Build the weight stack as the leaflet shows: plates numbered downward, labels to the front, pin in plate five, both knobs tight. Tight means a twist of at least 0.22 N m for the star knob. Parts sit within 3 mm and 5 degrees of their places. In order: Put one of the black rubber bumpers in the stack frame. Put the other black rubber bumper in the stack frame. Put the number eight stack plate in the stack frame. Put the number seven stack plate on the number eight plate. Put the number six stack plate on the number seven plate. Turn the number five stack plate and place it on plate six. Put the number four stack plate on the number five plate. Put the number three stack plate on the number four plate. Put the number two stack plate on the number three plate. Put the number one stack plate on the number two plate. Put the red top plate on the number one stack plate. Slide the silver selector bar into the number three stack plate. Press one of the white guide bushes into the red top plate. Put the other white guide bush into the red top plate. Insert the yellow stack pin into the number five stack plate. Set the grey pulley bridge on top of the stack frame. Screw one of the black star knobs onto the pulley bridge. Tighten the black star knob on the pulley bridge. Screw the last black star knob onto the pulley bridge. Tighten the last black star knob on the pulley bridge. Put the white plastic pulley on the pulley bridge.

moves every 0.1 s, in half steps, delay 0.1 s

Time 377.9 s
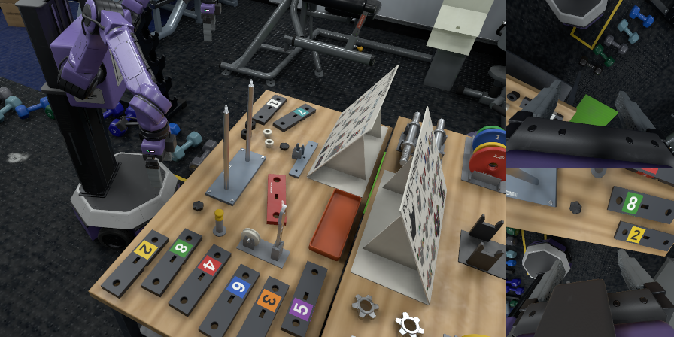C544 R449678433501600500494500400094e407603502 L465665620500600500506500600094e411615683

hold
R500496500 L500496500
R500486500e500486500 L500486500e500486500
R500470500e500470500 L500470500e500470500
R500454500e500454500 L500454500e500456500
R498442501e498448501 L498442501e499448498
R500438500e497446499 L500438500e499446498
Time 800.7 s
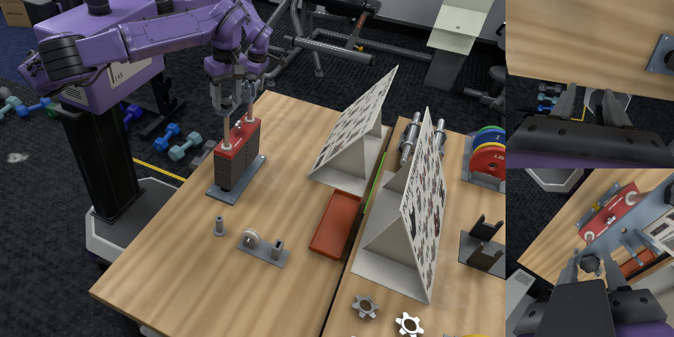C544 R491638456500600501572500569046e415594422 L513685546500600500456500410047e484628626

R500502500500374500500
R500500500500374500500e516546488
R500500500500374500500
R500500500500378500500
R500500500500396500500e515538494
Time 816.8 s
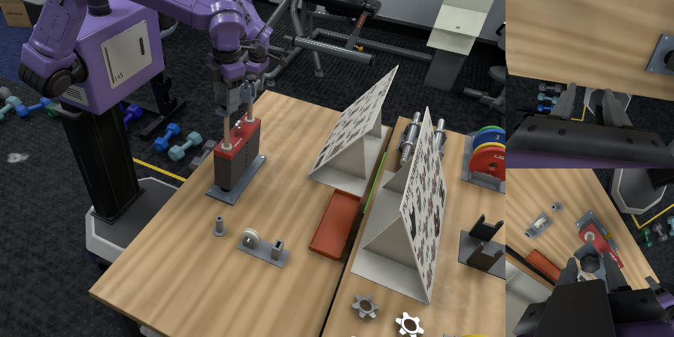C544 R491638456499600499441500580046e410567473 L513685546500600500456500410047e484628626

R500500500500434500500
R499500498500404500500
R498500501500382500500e493498447
R500500500500372500500
R500500500500368500500
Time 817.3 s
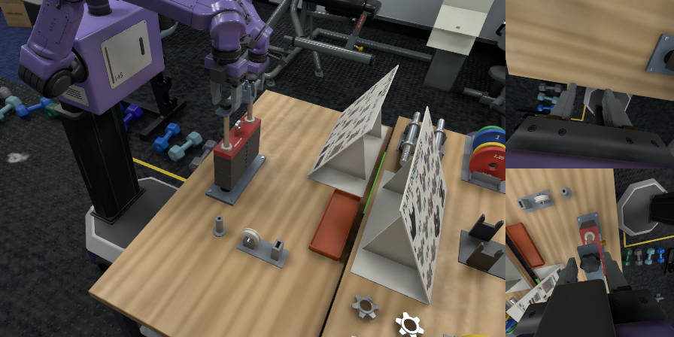C544 R491638457500600499404500529046e409566464 L513685546500600500456500410047e484628626

R500500500500368500500
R500500500500368500500e497510437
R500500500500370500500
R500500500500370500500
R499500498500370500500
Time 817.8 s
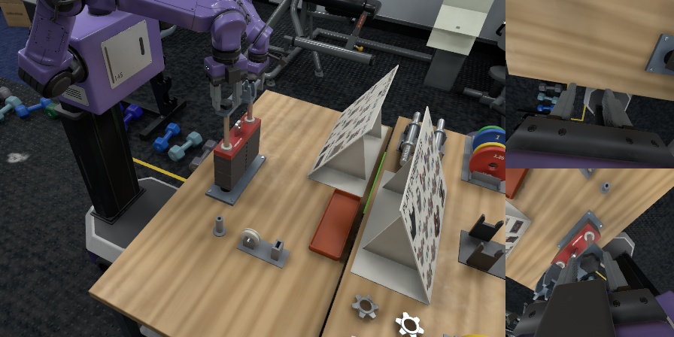C544 R491638457501600499419500441046e408568453 L513685546500600500456500410047e484628626

R500500500500368500500e503526441
R500500500500370500500
R500500500500370500500
R499500498498370501500e507534448
R500500500500368500500
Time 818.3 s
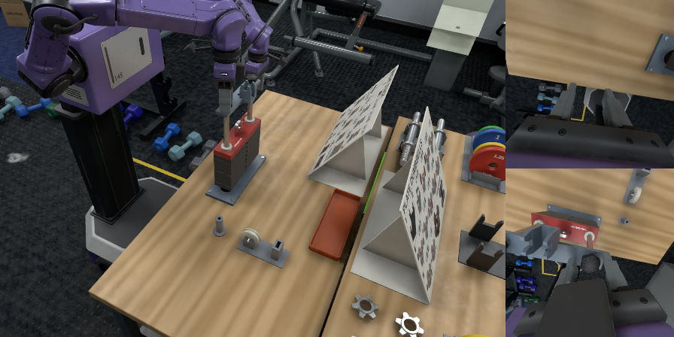C544 R491638457501600500507500400046e409573441 L513685546500600500456500410047e484628626

R500500500500368500500
R500500500500370500500e510540457
R500500500500370500500
R500500500500370500500
R500500500500370500500e513542467
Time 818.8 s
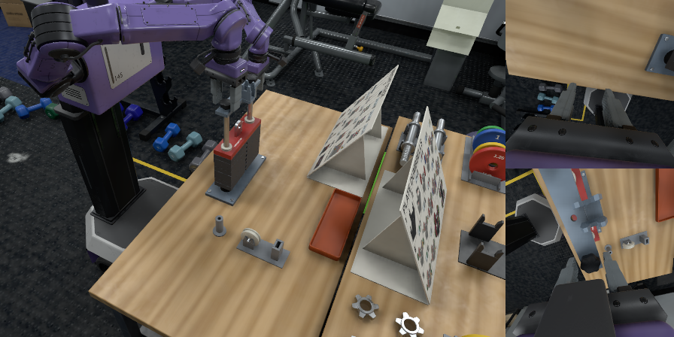C544 R491638456501600501593500463046e412584429 L513685546500600500456500410047e484628626

R500500500500370500500
R500500500500368500500
R499500498500368500500e514546476
R498500501500368500500
R500500500500370500500
